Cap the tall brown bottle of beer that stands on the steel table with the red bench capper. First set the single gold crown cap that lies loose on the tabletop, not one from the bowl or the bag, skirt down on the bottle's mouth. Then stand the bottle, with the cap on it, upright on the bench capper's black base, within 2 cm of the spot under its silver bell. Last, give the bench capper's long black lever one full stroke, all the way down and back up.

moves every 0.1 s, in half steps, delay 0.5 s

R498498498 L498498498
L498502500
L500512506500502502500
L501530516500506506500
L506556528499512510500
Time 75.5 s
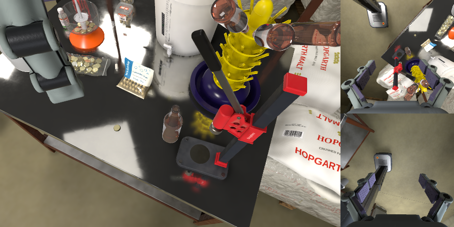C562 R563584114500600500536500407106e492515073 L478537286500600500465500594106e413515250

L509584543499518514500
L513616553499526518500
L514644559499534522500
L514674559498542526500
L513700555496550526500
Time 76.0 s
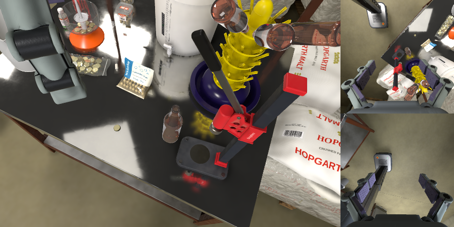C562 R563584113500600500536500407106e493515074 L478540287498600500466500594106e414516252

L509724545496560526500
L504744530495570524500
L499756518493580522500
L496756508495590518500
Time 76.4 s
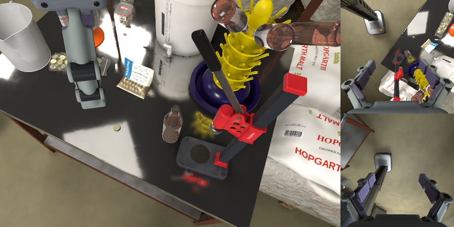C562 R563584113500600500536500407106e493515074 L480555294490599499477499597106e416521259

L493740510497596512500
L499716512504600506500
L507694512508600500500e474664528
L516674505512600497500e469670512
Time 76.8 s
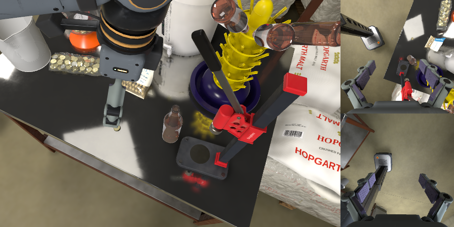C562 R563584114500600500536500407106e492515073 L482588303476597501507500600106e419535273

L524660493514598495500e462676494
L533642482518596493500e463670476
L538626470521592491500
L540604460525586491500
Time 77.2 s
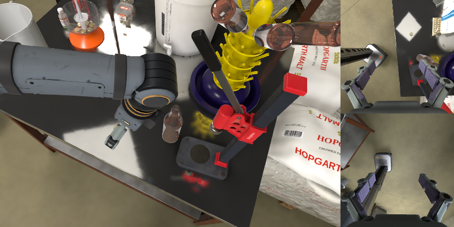C562 R563584114500600500536500407106e492515073 L482631306471595514558506581106e419563285

L541582454529578492500
L539562450531570492500
L535542452532562494500
L529526456532554496500
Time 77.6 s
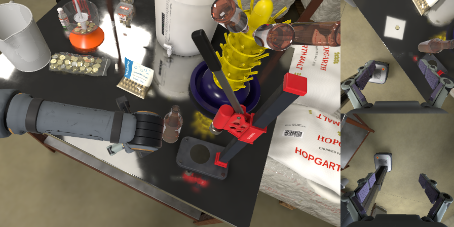C562 R563584114500600500536500407106e492515073 L485657306486594532591500541106e413590283

L525512459532546496500
L518502465532536498500
L514494471530530498500
L507490476526522500500
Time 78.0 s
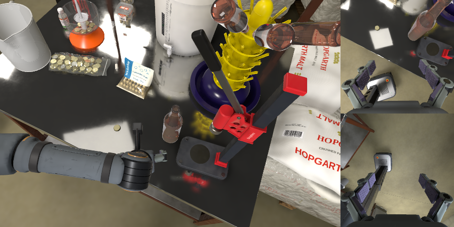C562 R563584114500600500536500407106e492515074 L491669300503589545600494504106e409606276

L503488482522516501500
L501488486518512501500
L499490490512508501500
hold
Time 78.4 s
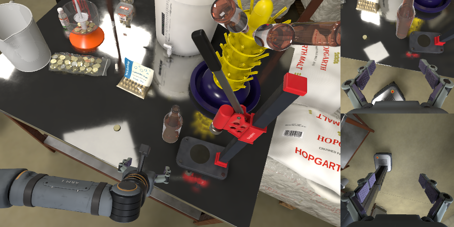C562 R563584114500600500536500407106e492515074 L496673294519580556597495476106e404621264

hold
hold
hold
hold
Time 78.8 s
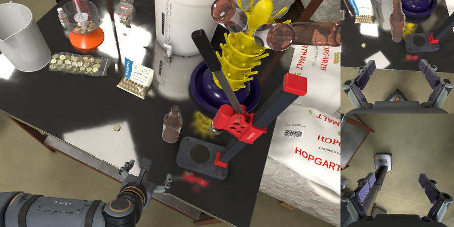C562 R563584113500600500536500407106e492515074 L497671291525573564594499465106e402628255

hold
L496498498
hold
L496496498
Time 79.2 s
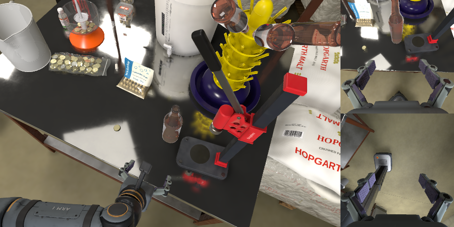C562 R563584114500600500536500407106e493515074 L497671290526571565593500463106e401629253

hold
hold
hold
L487508515500500500460
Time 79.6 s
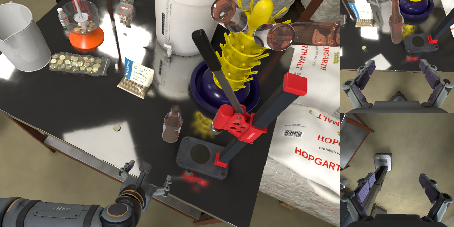C562 R563584114500600500536500407106e493515074 L497671290526571565593500463106e401629253

L474520532502498500460
L456536559502496500460
L445550579500494500460
L436558594500494500460
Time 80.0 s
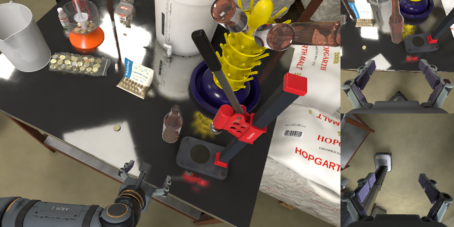C562 R563584114500600500536500407106e493515074 L497671290526571565593500463106e401629253

L430562600500492500468
L428564602500492500500
L428564602500492500500
L426564602500492500500
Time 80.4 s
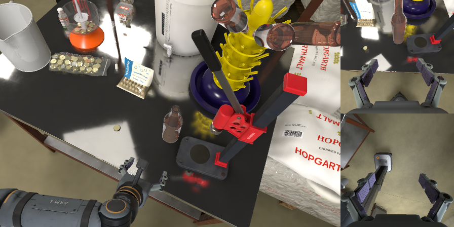C562 R563584113500600500536500407106e493515074 L494673294525571566593500464091e399623259

L426564602500492500500
L426564602500492500500
L426564602500494500500
L432562592500494500500
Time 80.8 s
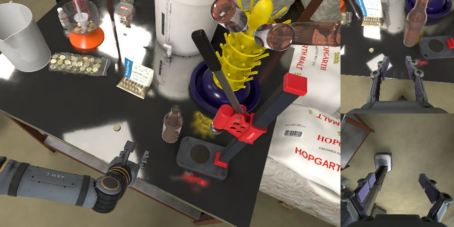C562 R563584114500600500536500407106e493515074 L483685311522570567595500468045e399604272

L439560580500494500500
L450562565
L461562552
L470558536
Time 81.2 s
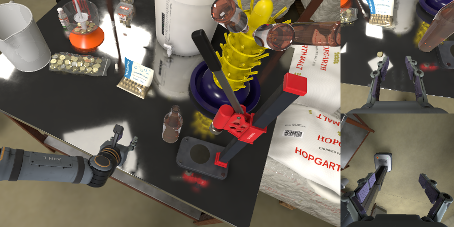C562 R563584114500600500536500407106e492515074 L471695327519570568596500472045e398606271

L478550525
L487534511
hold
hold
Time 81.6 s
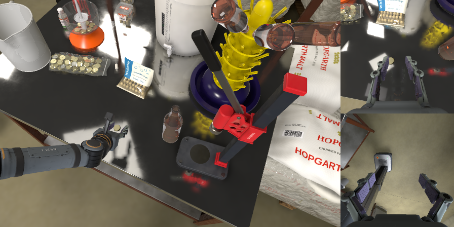C562 R563584114500600500536500407106e492515074 L463704340518571568597500475045e398613267

hold
L500500498
hold
hold
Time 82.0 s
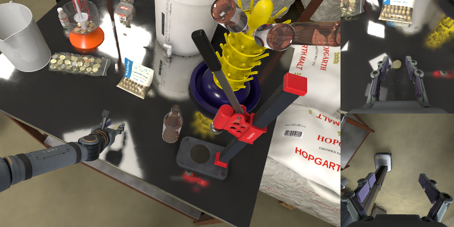C562 R563584114500600500536500407106e493515074 L458713345517571569597500475045e402622262

hold
L498502498
L498506496
L500508496
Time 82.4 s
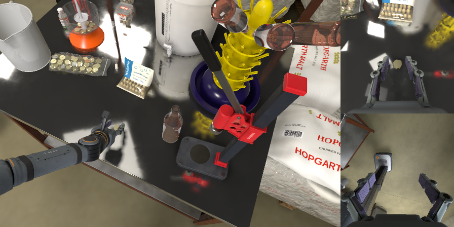C562 R563584114500600500536500407106e493515074 L459713345517571569597500475045e402622262

L500510496
L500510498
L500510498
L498510498
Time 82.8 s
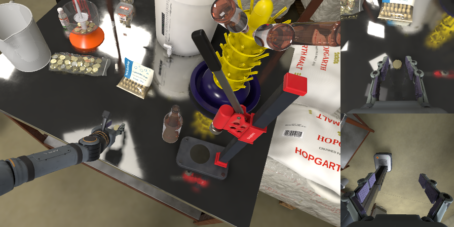C562 R563584114500600500536500407106e493515074 L459714345517571569597500475045e403623262

L498508498
L498506498
L498506498
L498506498
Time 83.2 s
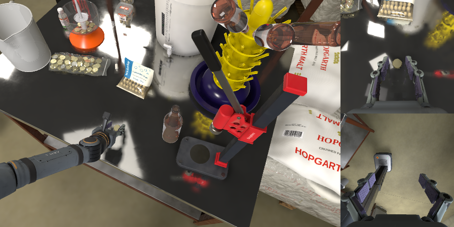C562 R563584114500600500536500407106e493515074 L459715345517571569597500475045e404625261

L500506498
L500506498
L498498498
hold
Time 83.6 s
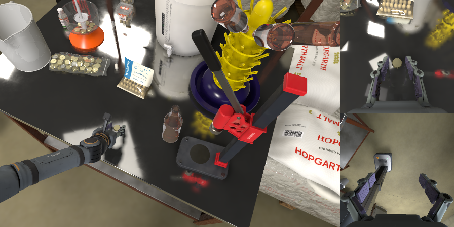C562 R563584114500600500536500407106e492515074 L459717345517571569597500475045e405626260

hold
hold
hold
hold
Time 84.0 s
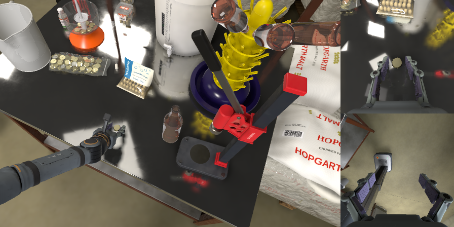C562 R563584113500600500536500407106e493515074 L459718345517570569597500475045e406627259

hold
L500496500500498500480
hold
hold
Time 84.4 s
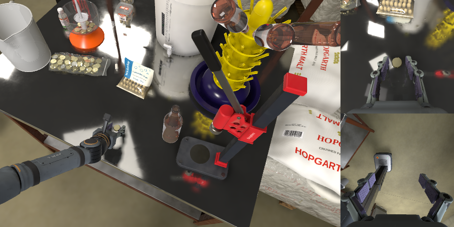C562 R563584114500600500536500407106e493515074 L459718345517571569597500475045e405627259

hold
L498498498
hold
hold
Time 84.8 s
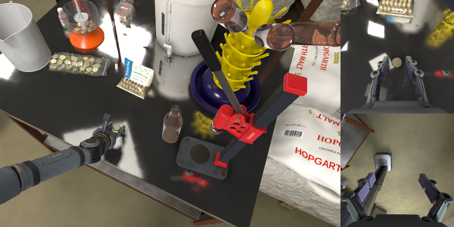C562 R563584114500600500536500407106e493515074 L459718345517571569597500476041e406627259

hold
L498474498
L504450496
L531420488500502500500
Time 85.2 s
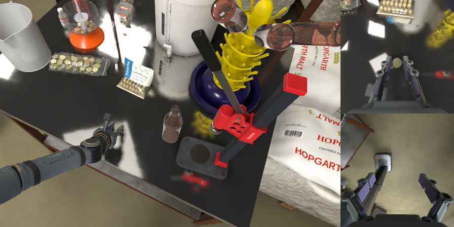C562 R563584114500600500536500407106e493515074 L459718345517571569597500476030e406627259

L561402478500504502500
L590390465500506504500
L607386458500508506500
L613382455500510506500
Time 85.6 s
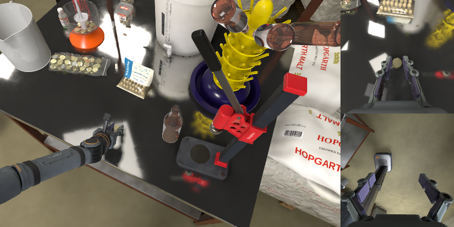C562 R563584114500600500536500407106e493515074 L459716345517570569597500476029e404625261

L613378453500510506500
L611376451500510504500
L607372446500510502500
L604370444498512500500
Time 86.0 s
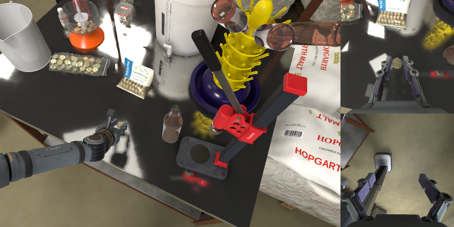C562 R562584114500600500536500407106e493515074 L466704343517570569597501475029e401617266

L600368444498512500500
L595372460498514498500
L590380477500514494500
L572402496500512492500
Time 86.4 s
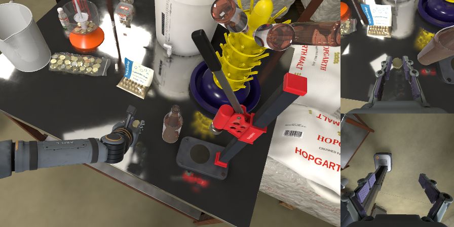C562 R563584114500600500536500407106e492515074 L486683335519571568595504469029e405608274

L554426505500508492500
L532456506
hold
L504490500
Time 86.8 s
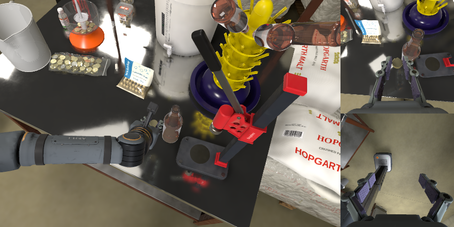C562 R563584114500600500536500407106e492515074 L502664328523572565593503463029e411606277

hold
hold
hold
L505496514
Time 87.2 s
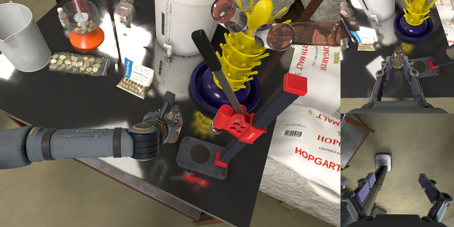C562 R563584114500600500536500407106e492515073 L510653329528571564591501459029e414607278

L512496531
L519500545
L523504549502500498500
L519508543
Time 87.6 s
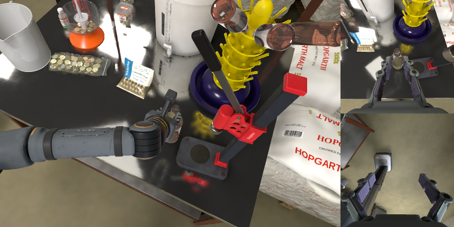C562 R563584114500600500536500407106e492515073 L511653329529571564591500459029e414608278

L514512531
L507512516
L502508506
L498508500
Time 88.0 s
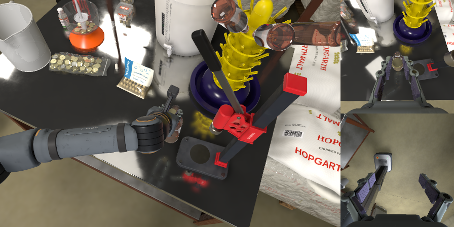C562 R563584114500600500536500407106e492515074 L513653334529571564591500459029e419614276

L498506498
L498506498
L498506498
L498508498
